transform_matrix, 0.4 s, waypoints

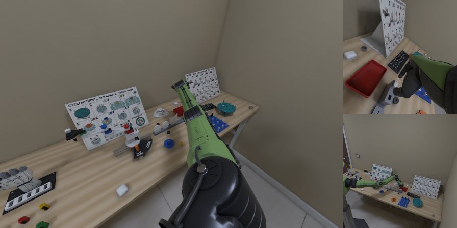R 417 -756 120, 1 1 -100, -32 -95 -2, 18, tips 15 23 124, 15 70 126, 6 44 74, -10 40 66. Base. Head -55 38. Camera 99 -72 620, 45 -65 -62, -82 -57 0
matrix: 0.948 -0.317 0.014 0.417 -0.317 -0.948 0.012 -0.756 0.010 -0.016 -1.000 0.120; gripper: 0.018; thumb: 0.015 0.023 0.124; index: 0.015 0.070 0.126; middle: 0.006 0.044 0.074; ring: -0.010 0.040 0.066
base: 0.000 0.000 0.000
head: -0.961 0.663

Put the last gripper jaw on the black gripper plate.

matrix: 0.947 -0.322 0.007 0.407 -0.322 -0.947 0.003 -0.762 0.006 -0.005 -1.000 0.105; middle: 0.006 0.043 0.074
base: 0.001 0.000 0.000
head: -0.958 0.662
